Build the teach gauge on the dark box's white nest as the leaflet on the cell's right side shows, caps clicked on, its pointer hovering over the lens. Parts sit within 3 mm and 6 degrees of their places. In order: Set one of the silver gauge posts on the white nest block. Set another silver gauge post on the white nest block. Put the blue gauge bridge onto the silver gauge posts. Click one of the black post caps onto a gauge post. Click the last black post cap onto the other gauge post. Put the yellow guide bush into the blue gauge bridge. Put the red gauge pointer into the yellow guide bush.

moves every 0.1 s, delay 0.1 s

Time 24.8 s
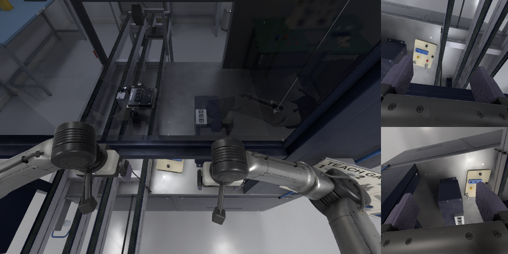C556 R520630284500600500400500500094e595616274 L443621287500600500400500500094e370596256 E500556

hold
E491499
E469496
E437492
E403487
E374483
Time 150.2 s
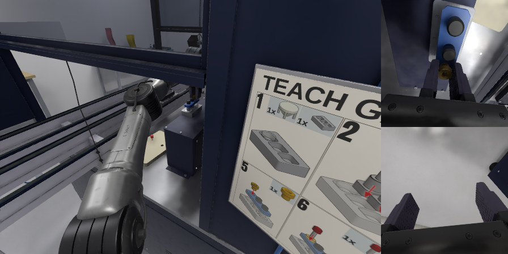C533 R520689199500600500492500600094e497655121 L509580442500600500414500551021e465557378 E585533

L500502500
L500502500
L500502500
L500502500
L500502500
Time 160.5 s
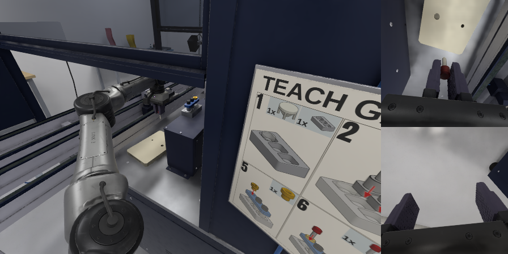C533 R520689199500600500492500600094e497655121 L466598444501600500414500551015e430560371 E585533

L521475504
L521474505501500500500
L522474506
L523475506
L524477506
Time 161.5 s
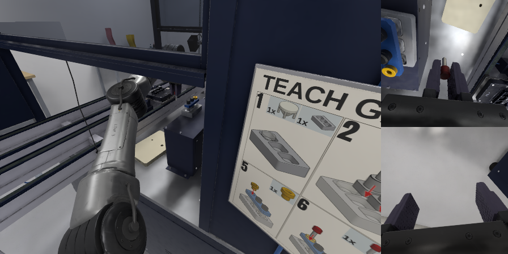C533 R520689199500600500492500600094e497655121 L486577447501600501414500551015e453554376 E585533

hold
L502498500
L505495500e505492499
L509492500e510488499
L512489500500500501500e515487498
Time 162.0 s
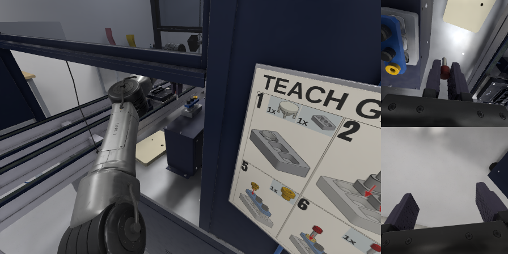C533 R520689199500600500492500600094e497655121 L487575447500600501414500551015e455551375 E585533

L517488499
L520488497
L522489496
L522491495
L523493494
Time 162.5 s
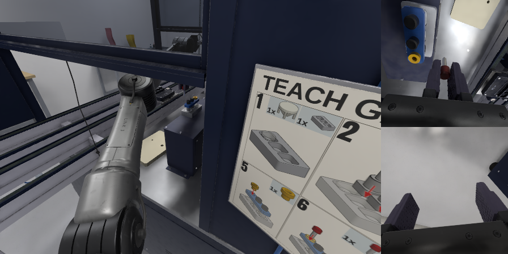C533 R520689199500600500492500600094e497655121 L499569446500600501414499552015e465546375 E585533

L523494493
L520495493
L516497493
L512498494500500500500
L509499496
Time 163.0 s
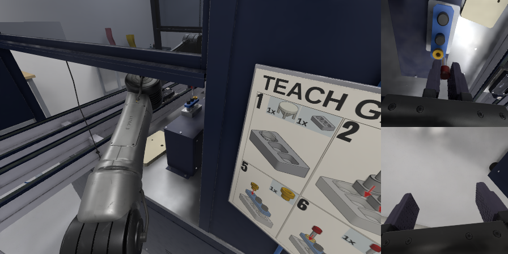C533 R520689199500600500492500600094e497655121 L507567442499600501414499551015e469544374 E585533

L505499498
hold
L500500500
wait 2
L501502500
L501504500
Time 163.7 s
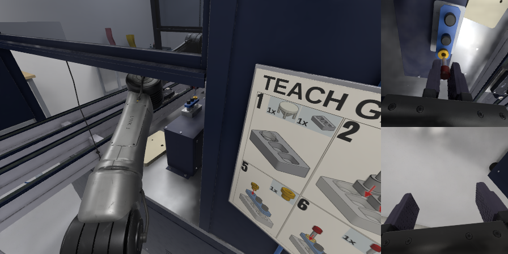C533 R520689199500600500492500600094e497655121 L508567442500600501414499551015e469544374 E585533

L501505500
L500504500
L500504500
L500505500
L500505500
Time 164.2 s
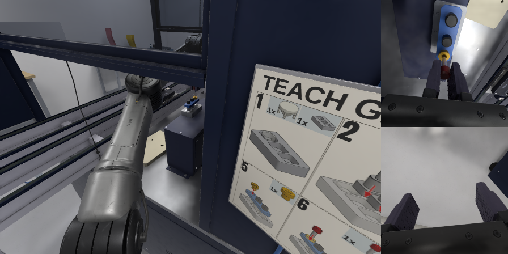C533 R520689199500600500492500600094e497655121 L509569442499600501414499551015e468545374 E585533

L500503500
L500502500
L500502500
L500502500
L500502500
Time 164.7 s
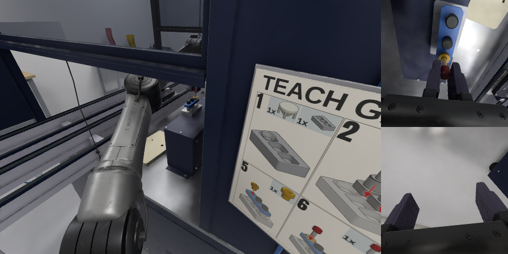C533 R520689199500600500492500600094e497655121 L509571442499600501414499551015e467546375 E585533

L500502500
L500502500
L500502500
L500503500
L500503500
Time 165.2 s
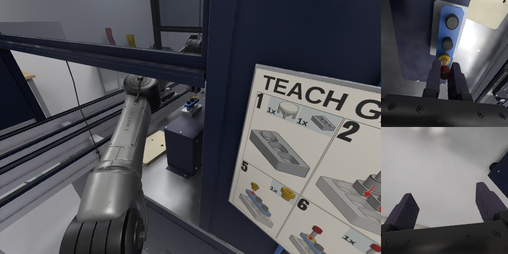C533 R520689199500600500492500600094e497655121 L509572442500600501414499551015e467547375 E585533

L500503500
L500503500
hold
L500502500
L500502500
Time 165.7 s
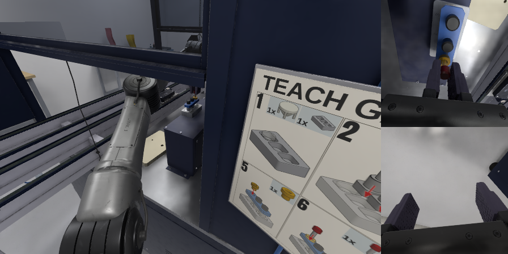C533 R520689199500600500492500600094e497655121 L509573442499600501414499551015e466548375 E585533

L500503500
L500502500
L500502500
L500502500
L500503500
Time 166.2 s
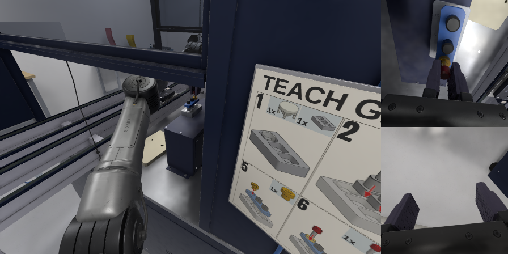C533 R520689199500600500492500600094e497655121 L509575442500600501414499551015e465549375 E585533

L500503500
L500502500
L500502500
L500502500
L500503500
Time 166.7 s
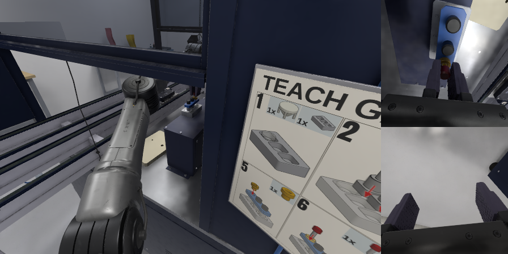C533 R520689199500600500492500600094e497655121 L509576442499600501414499551015e465550376 E585533

hold
L500503500
hold
L500503500
L500502500
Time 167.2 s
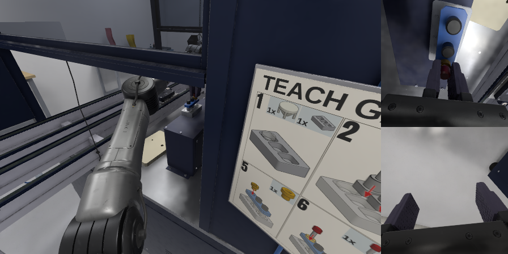C533 R520689199500600500492500600094e497655121 L509577442499600501414499551015e464550376 E585533

L500502500
L500502500
L500502500
hold
L500501500
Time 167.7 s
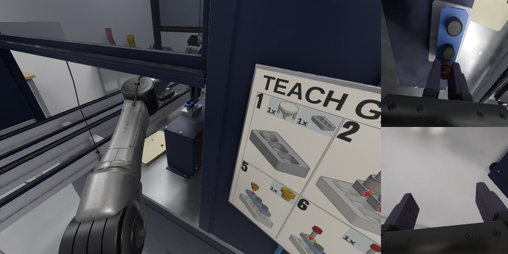C533 R520689199500600500492500600094e497655121 L509578442500600501414499551015e464551376 E585533

hold
hold
L500501500500500501531
hold
L500501500500500500500
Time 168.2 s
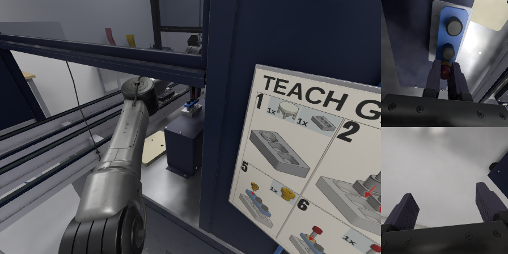C533 R520689199500600500492500600094e497655121 L509578442499600501414498551015e464551376 E585533

hold
hold
hold
L500499500
hold
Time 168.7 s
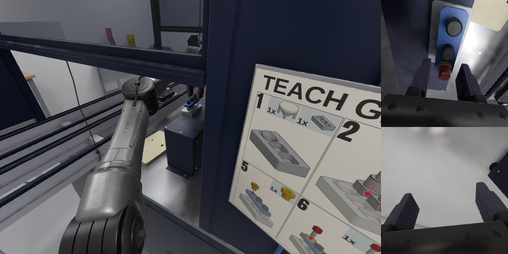C533 R520689199500600500492500600094e497655121 L509579442499600501414499551046e464551376 E585533

hold
hold
L500494500
L500489500
L499487501
L496490503
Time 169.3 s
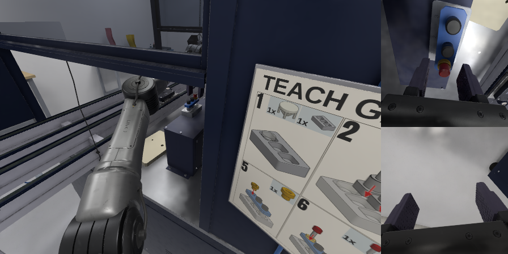C533 R520689199500600500492500600094e497655121 L508575442499600501414499551046e466549375 E585533

L485494509499500499500
L473498515
L468504516
L468508513
L469514509e481510502
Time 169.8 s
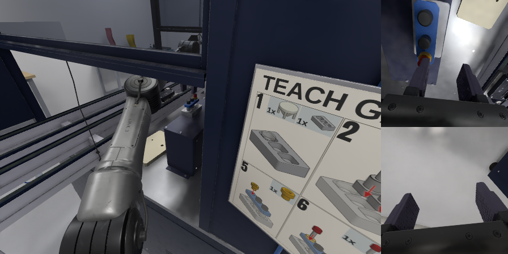C533 R520689199500600500492500600094e497655121 L498574448500600500414500551046e465550376 E585533

L471517505e475512502
L476517500e472512501
L481516497500501500500e472508498
L481518495e470504496
L479521492500500500500
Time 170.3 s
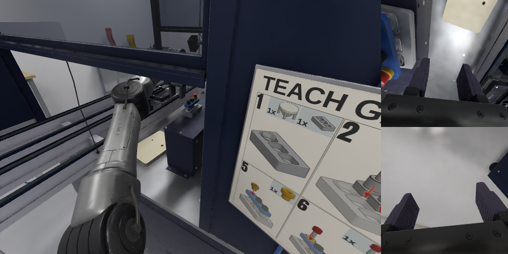C533 R520689199500600500492500600094e497655121 L485583449500600500415500552046e451555376 E585533

L477524489
L476525486
L477525484
L479524483
L480523482
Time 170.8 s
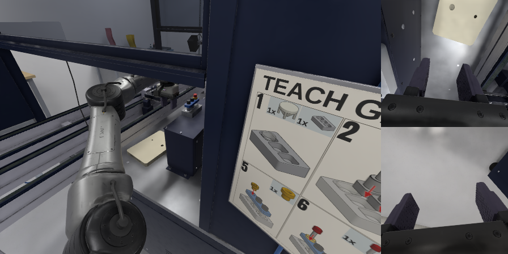C533 R520689199500600500492500600094e497655121 L474595442500600500415500552046e433555370 E585533

L481521481
L482519479e472503487
L483517479
L484515478
L484514477
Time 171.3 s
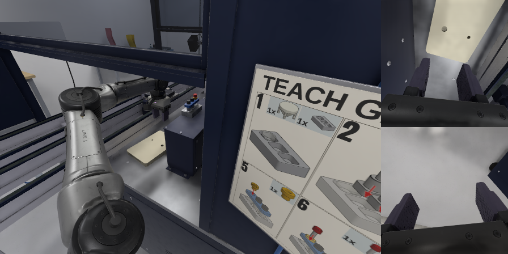C533 R520689199500600500492500600094e497655121 L465605432500600500415500552046e418555363 E585533

L483514475
L483513474
L484511476
L486509479
L490507483
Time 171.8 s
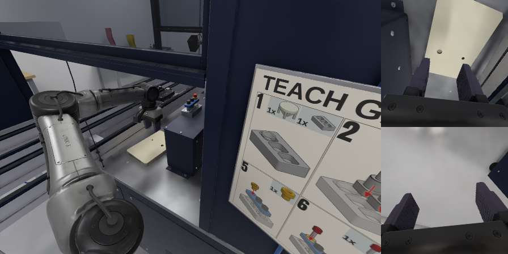C533 R520689199500600500492500600094e497655121 L456612420500600501415500552046e407554354 E585533

L493505487
L495503492
hold
hold
hold
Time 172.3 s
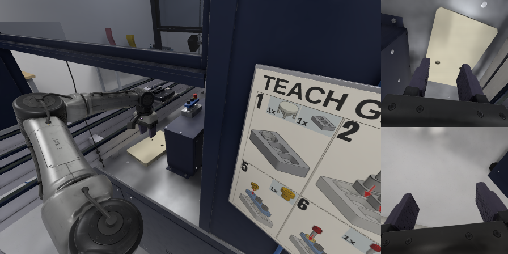C533 R520689199500600500492500600094e497655121 L453614415500600500415500552046e404554351 E585533

hold
hold
hold
hold
hold
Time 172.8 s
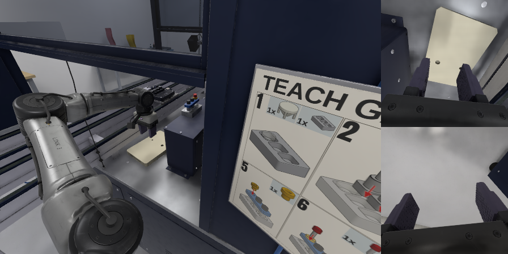C533 R520689199500600500492500600094e497655121 L453614415500600500415500552046e404554351 E585533

hold
hold
hold
hold
hold
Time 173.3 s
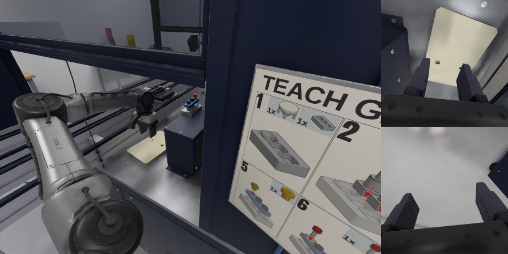C533 R520689199500600500492500600094e497655121 L453614415500600500415500552046e404554351 E585533

done
